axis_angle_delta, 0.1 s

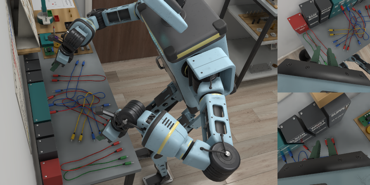R 575 -211 104, 48 -17 -86, -34 -94 0, 23. L 470 277 182, 36 -33 -87, -68 -74 0, 23. Base. Camera 668 898 1110, -32 -62 -72, -94 33 13

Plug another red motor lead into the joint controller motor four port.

right position: 0.1 -0.7 -3.0; rotation: -0.14 0.01 -0.99 1.3
left position: 0.0 0.0 0.0
